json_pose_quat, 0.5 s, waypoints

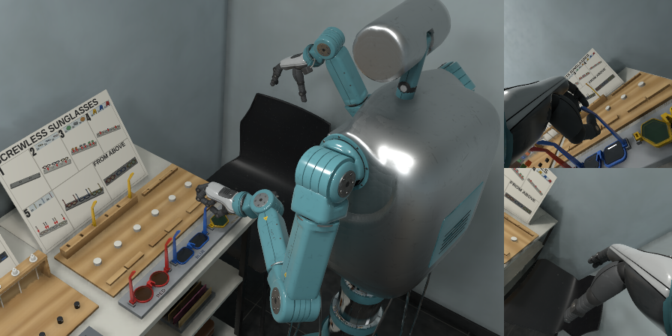R 485 -201 309, 0 0 -100, 100 0 0, 96, tips 15 -12 123, 21 106 124, 4 106 125. L 423 190 128, 49 12 -86, -83 -23 -50, 10, tips 17 -29 106, 18 -64 108, 6 -44 70. Base. Camera -411 990 1264, 49 -58 -65, -72 -69 7
{"right": {"position": [0.485, -0.201, 0.309], "rotation": [0.000, 0.707, 0.707, 0.000], "gripper": 0.096, "thumb": [0.015, -0.012, 0.123], "index": [0.021, 0.106, 0.124], "middle": [0.004, 0.106, 0.125]}, "left": {"position": [0.423, 0.190, 0.128], "rotation": [0.203, -0.766, 0.587, -0.166], "gripper": 0.010, "thumb": [0.017, -0.029, 0.106], "index": [0.018, -0.064, 0.108], "middle": [0.006, -0.044, 0.070]}, "base": [0.000, 0.000, 0.000]}

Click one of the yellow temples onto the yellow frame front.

{"left": {"position": [0.415, 0.189, 0.175], "rotation": [0.200, -0.765, 0.589, -0.166], "gripper": 0.009, "index": [0.018, -0.063, 0.108], "middle": [0.006, -0.044, 0.074]}}
